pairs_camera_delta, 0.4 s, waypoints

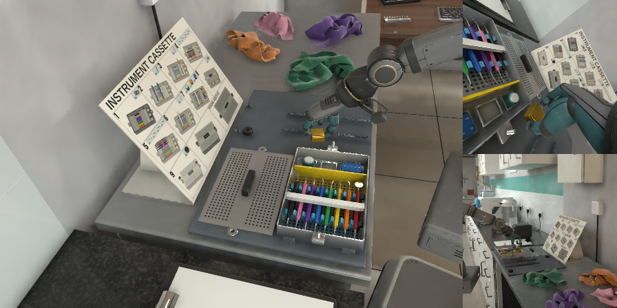R 202 -47 859, 6 59 80, -100 1 7, 15, tips 13 20 104, 13 58 105, 5 38 52. Base. Camera 642, -11 -74 -67

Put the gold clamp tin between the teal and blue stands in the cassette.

position x=+22 y=+43 z=-28 rotation rx=+1.5 ry=+9.6 rz=+11.0 grip=-15 thumb thumb_x=+1 thumb_y=+8 thumb_z=-2 index index_x=+1 index_y=-7 index_z=-2 middle middle_x=+0 middle_y=+0 middle_z=+0 | base forward=+0 left=+0 turn_left=+0.0
